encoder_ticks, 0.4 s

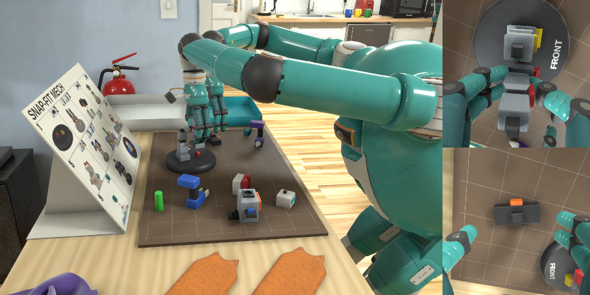R joints 113 67 -74 103 -80 91 129, 510 -175 906, 0 0 -100, -39 92 0, 88, tips 0 -53 145, 12 52 147, -12 52 147. L joints 125 28 -78 66 -81 96 1, 552 -35 915, -3 6 -100, 44 -89 -7, 18, tips 0 18 144, 12 -16 146, -12 -16 146. Torso joints 378. Base. Camera 512 914 1302, -2 -91 -41, -100 2 1
3339,2815,1209,3226,1132,3081,3518,88,0,-53,145,12,52,147,-12,52,147,3465,2366,1162,2797,1129,3139,2064,18,0,18,144,12,-16,146,-12,-16,146,378,0,0,2048

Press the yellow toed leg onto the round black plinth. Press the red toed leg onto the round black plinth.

3339,2815,1209,3226,1132,3081,3518,88,0,-53,145,12,52,147,-12,52,147,3457,2370,1160,2809,1124,3128,2070,3,0,-8,132,12,7,135,-12,8,134,378,0,0,2048
